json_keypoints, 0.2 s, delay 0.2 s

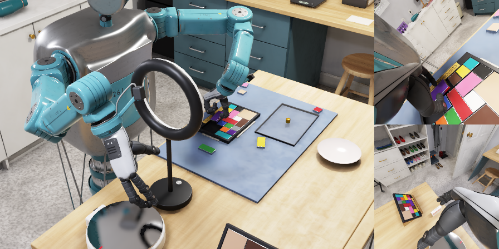R 631 -432 329, 25 61 -75, 50 -75 -44, 96, tips 15 -12 123, 21 106 124, 4 106 125. L 372 205 32, 14 -2 -99, 99 -2 14, 13, tips 18 -27 107, 17 -64 108, 7 -44 63. Base. Camera 1172 -1025 1010, -50 66 -57, 80 60 -1
{"right": {"points": [601.3, -504.8, 419.1, 602.5, -388.6, 354.0, 660.2, -475.5, 303.2], "thumb": [15.0, -11.9, 123.1], "index": [21.2, 105.6, 124.2], "middle": [4.0, 106.2, 125.3]}, "left": {"points": [355.1, 207.2, 150.6, 387.7, 204.5, 34.0, 355.4, 205.1, 29.5], "thumb": [17.7, -26.7, 107.3], "index": [17.4, -64.3, 108.5], "middle": [6.7, -44.4, 62.9]}, "base": [0.0, 0.0, 0.000]}

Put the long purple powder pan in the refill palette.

{"right": {"points": [601.2, -504.9, 419.2, 602.4, -388.7, 354.0, 660.1, -475.6, 303.2]}, "left": {"points": [355.8, 217.5, 143.6, 381.4, 203.2, 26.8, 361.6, 203.8, 24.1], "thumb": [17.5, -31.0, 104.9], "index": [18.4, -58.0, 105.4], "middle": [6.7, -44.4, 62.8]}}
